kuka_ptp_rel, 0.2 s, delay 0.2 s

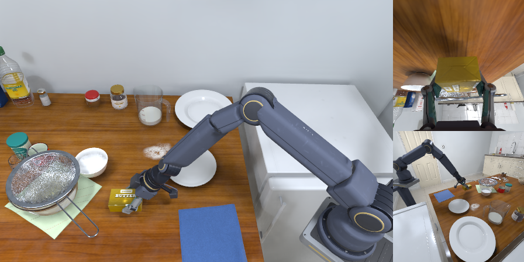R joints -6 64 23 88 -135 2 101, 640 273 76, 41 42 -81, -71 70 0, 61. Camera 219 478 884, 43 -53 -73, -73 -68 6

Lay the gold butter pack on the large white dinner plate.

PTP_REL {A1 3.07, A2 -0.27, A3 1.15, A4 1.43, A5 0.58, A6 1.60, A7 -0.57}
GRIP(51.8)
